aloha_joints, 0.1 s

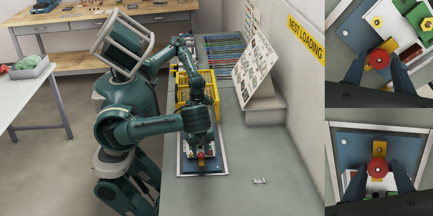R joints 111 17 -122 120 -83 59 -16, 331 -45 74, 0 0 -100, -93 -36 0, 42. L joints 104 61 -117 135 84 -74 22, 316 220 77, 0 0 -100, -78 -63 0, 42. Torso joints 381. Base. Camera 381 -1114 986, -15 84 -52, 99 11 -11
[1.808, 1.062, -2.044, 2.353, 1.467, -1.300, 0.390, 0.38, 1.939, 0.302, -2.122, 2.091, -1.449, 1.026, -0.280, 0.38, 0.381, 0.000, 0.000, 0.000]

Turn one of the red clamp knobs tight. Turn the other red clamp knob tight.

[1.803, 1.065, -2.041, 2.354, 1.462, -1.300, 0.870, 0.38, 1.914, 0.313, -2.099, 2.089, -1.466, 1.054, -0.756, 0.38, 0.382, 0.000, 0.000, 0.000]
